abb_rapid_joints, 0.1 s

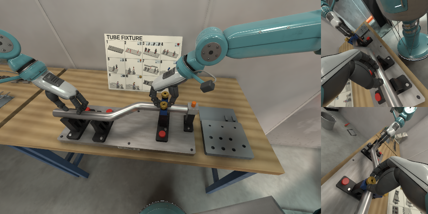R joints 124 41 -114 115 107 -40 -4, 442 -75 1026, 1 -2 -100, 32 95 -1, 20, tips 15 29 124, 22 65 126, 4 63 125. L joints 103 52 -91 90 117 -81 -65, 487 250 1009, 4 17 -99, 19 97 17, 30, tips 15 -24 125, 24 -69 125, 6 -70 125. Torso joints 285. Base. Camera 153 -13 1339, 66 -11 -74, -17 -99 0
T_ROB_R: MoveAbsJ [124.0,41.1,-113.7,115.3,106.7,-40.5,-3.7], vmax, fine, tool0;
T_ROB_R: g_MoveTo 20.3;
T_ROB_R: Set_thumb [14.6,28.8,124.2];
T_ROB_R: Set_index [21.8,65.0,125.6];
T_ROB_R: Set_middle [4.1,63.3,124.6];
T_ROB_L: MoveAbsJ [103.4,52.4,-90.9,89.9,117.5,-80.9,-64.8], vmax, fine, tool0;
T_ROB_L: g_MoveTo 30.2;
T_ROB_L: Set_thumb [15.4,-24.3,124.7];
T_ROB_L: Set_index [24.1,-69.4,125.5];
T_ROB_L: Set_middle [6.3,-69.5,124.9];
Set_torso [285.4];
Set_base [0.0,0.0,0.0];

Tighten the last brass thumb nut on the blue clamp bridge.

T_ROB_R: MoveAbsJ [131.4,38.9,-120.7,122.2,86.8,-37.3,33.0], vmax, fine, tool0;
T_ROB_R: g_MoveTo 5.6;
T_ROB_R: Set_thumb [17.0,38.2,122.2];
T_ROB_R: Set_index [20.3,57.0,123.7];
T_ROB_R: Set_middle [4.2,60.5,123.5];
T_ROB_L: MoveAbsJ [103.1,52.4,-91.2,89.9,117.0,-80.7,-64.8], vmax, fine, tool0;
T_ROB_L: g_MoveTo 31.9;
T_ROB_L: Set_thumb [15.4,-24.4,124.7];
T_ROB_L: Set_index [23.8,-73.7,126.2];
T_ROB_L: Set_middle [6.3,-69.3,125.4];
Set_base [0.0,0.1,0.0];
